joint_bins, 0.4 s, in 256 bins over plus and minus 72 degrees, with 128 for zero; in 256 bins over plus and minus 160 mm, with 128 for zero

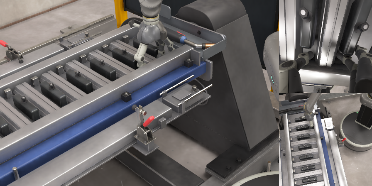R joints 68 67 35 82 142 -50 -54, 507 -468 24, 4 -6 -100, -60 -80 3, 74, tips 0 -50 175, 30 95 176, 0 48 178, -30 95 176. Torso joints 701. Camera 404 1099 943, 8 -82 -56, -100 -6 -6

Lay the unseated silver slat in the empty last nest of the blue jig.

129 127 129 129 129 127 128 128 128 118 129 128 152 113 128 124 128 128 152 113 128
